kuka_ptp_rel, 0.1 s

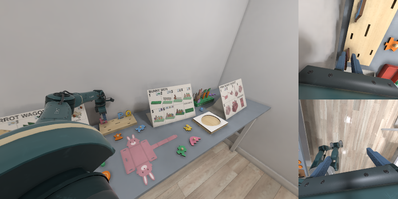R joints 26 127 -5 117 131 -95 19, 274 -395 418, 0 0 -100, 0 -100 0, 110. L joints 61 80 -85 44 -76 70 -60, 323 724 74, 0 0 -100, -36 -93 0, 18. Torso joints 438. Base. Head 41 30. Camera 97 60 591, 65 57 -50, 66 -75 0

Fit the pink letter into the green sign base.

L: PTP_REL {A1 0.01, A2 0.05, A3 0.03, A4 0.04, A5 -0.04, A6 0.07, A7 -0.50}
L: GRIP(0.2)
